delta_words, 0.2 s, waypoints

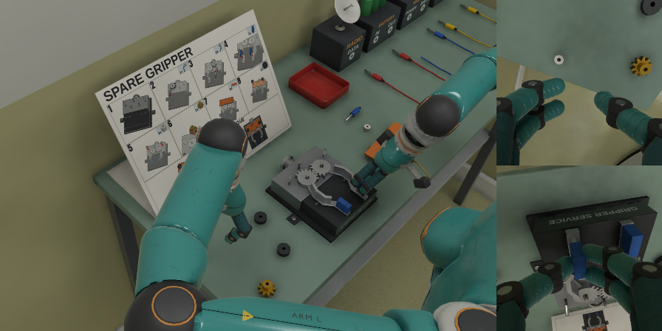R 267 824 681, -32 94 13, -73 -16 -67, 6, tips 0 -12 145, 12 10 147, -12 12 146. L -30 779 524, -4 100 2, 89 4 -46, 27, tips 0 23 145, 12 -21 147, -12 -21 147. Base. Camera 915, 2 75 66, 100 -3 0

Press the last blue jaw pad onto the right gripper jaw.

R right 0 close 6t500520489i500484492m500485493 L right 0 open 1t500500500i500500500m500499500 B500500500
